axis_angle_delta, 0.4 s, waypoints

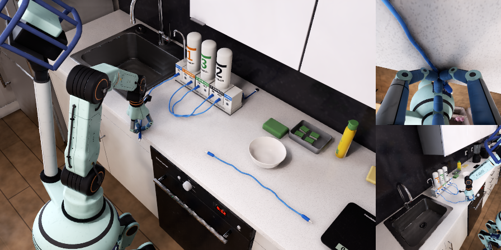R 287 168 911, -3 -5 -100, -5 -100 5, 5, tips 0 -9 134, 10 6 134, -10 5 134. Base. Camera -201 -886 2080, 41 58 -71, 81 -58 0

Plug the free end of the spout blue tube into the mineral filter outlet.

position: 0.0 0.1 -0.2; rotation: -0.22 0.97 0.11 0.1; gripper: 0.0; thumb: 0.0 0.6 -0.4; index: -0.8 -0.5 -0.6; middle: 0.7 -0.4 -0.6
base: 0.0 0.0 0.0
